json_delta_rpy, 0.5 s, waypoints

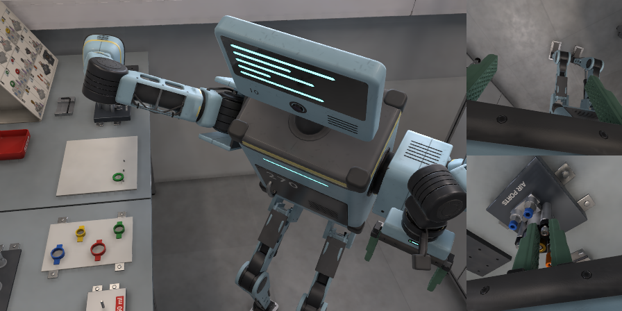R 42 -745 88, -7 -20 -98, 97 20 -11, 14. L 319 292 244, 0 0 -100, 0 -100 0, 110. Base. Camera 909 260 951, -65 -38 -66, -53 85 3

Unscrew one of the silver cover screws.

{"right": {"position": {"x": 3.8, "y": -1.0, "z": -1.0}, "rotation": {"roll": 1.4, "pitch": -10.3, "yaw": -50.5}}, "left": {"position": {"x": -0.1, "y": -0.1, "z": 0.0}}, "base": {"forward": 0.0, "left": 0.1, "turn_left": 0.0}}
